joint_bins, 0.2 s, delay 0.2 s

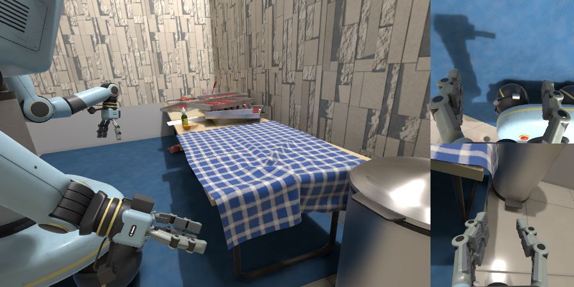R joints -42 18 99 -88 -48 125, 105 -496 280, 54 -67 -50, -63 -72 28, 44. L joints 33 0 93 0 -115 0, 465 242 303, -24 0 -97, 0 -100 0, 104. Torso joints 35. Camera -158 -704 582, 82 47 -32, 48 -88 -7

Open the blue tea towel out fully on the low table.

142 121 106 98 123 171 107 128 128 128 128 128 128 255 128
